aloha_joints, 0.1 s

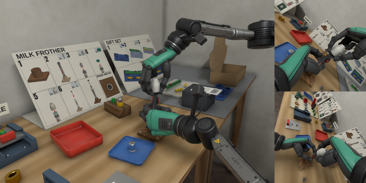R joints 79 32 -73 98 69 -59 10, 527 32 157, 4 5 -100, 58 81 6, 19, tips 15 29 124, 24 61 125, 9 65 125, -10 43 56, -22 42 51. L joints 6 23 -35 112 -44 -30 146, 528 34 94, 63 -76 -17, -77 -64 0, 15, tips 17 -31 124, 25 -61 125, 7 -62 125, -10 -43 55, -22 -42 51. Torso joints 239. Base. Camera 196 570 383, 56 -75 -34, -81 -59 -2
[0.101, 0.397, -0.604, 1.958, -0.770, -0.531, 2.549, 0.16, 0.017, -0.031, 0.124, 0.025, -0.061, 0.125, 0.007, -0.062, 0.125, -0.010, -0.043, 0.055, -0.022, -0.042, 0.051, 1.385, 0.550, -1.281, 1.716, 1.201, -1.026, 0.176, 0.20, 0.015, 0.029, 0.124, 0.024, 0.061, 0.125, 0.009, 0.065, 0.125, -0.010, 0.043, 0.056, -0.022, 0.042, 0.051, 0.239, 0.000, 0.000, 0.000]

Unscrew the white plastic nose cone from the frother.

[0.099, 0.396, -0.604, 1.955, -0.773, -0.528, 2.550, 0.01, 0.020, -0.073, 0.103, 0.020, -0.039, 0.116, 0.005, -0.042, 0.114, -0.010, -0.044, 0.055, -0.022, -0.042, 0.051, 1.387, 0.553, -1.278, 1.719, 1.205, -1.029, 0.174, 0.04, 0.018, 0.058, 0.112, 0.021, 0.048, 0.120, 0.005, 0.048, 0.118, -0.011, 0.043, 0.056, -0.022, 0.042, 0.050, 0.239, 0.000, 0.000, 0.000]
